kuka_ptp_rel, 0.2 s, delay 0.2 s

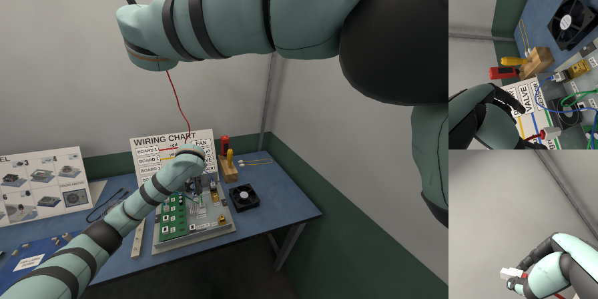R joints 148 13 -116 60 -125 49 -10, 586 199 651, 62 78 -8, 78 -62 -1, 1, tips 14 28 104, 14 46 106, 6 38 53. L joints 52 25 -32 107 58 -128 43, 544 142 240, 26 56 -79, -83 54 11, 34, tips 13 -8 105, 13 -71 105, 5 -37 62. Torso joints 296. Base. Camera 123 4 643, 82 3 -57, 3 -100 0

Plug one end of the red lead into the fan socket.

R: PTP_REL {A1 0.00, A2 0.04, A3 -0.01, A4 0.05, A5 -0.03, A6 -0.01, A7 0.04}
R: GRIP(0.0)
L: PTP_REL {A1 0.12, A2 -0.26, A3 0.01, A4 -0.39, A5 0.19, A6 -0.59, A7 0.14}
